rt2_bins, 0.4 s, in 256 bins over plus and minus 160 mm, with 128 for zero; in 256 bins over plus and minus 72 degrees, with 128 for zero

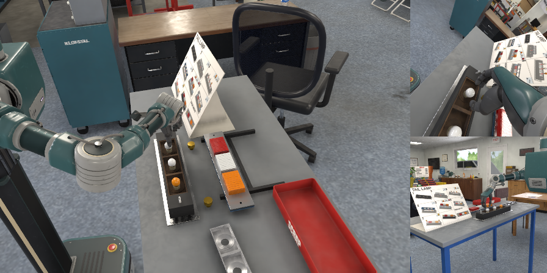R 486 55 93, 1 -1 -100, -8 100 -1, 41, tips 15 19 124, 23 75 125, 7 75 125, -10 40 66, -21 39 59. Base. Camera 569 -887 828, 4 78 -62, 99 -9 -5

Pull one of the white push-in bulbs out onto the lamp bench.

0 127 128 128 128 128 130 145 128 128 128 128 128 128 128 128 128 128 128 128 128 128 128 128 128 128
